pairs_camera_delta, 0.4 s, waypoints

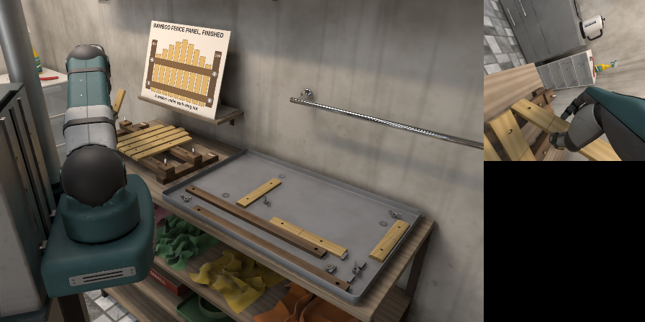R -497 -176 1457, 34 61 72, -79 -23 57, 19, tips 16 23 125, 15 70 125, 7 46 62. Base. Camera 650, 0 -89 -46

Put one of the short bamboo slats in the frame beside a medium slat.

position x=+20 y=+10 z=+32 rotation rx=+2.0 ry=+0.2 rz=-1.2 grip=-16 thumb thumb_x=+0 thumb_y=+8 thumb_z=-1 index index_x=+1 index_y=-9 index_z=-2 middle middle_x=+0 middle_y=+0 middle_z=+0 | base forward=+0 left=+0 turn_left=+0.0
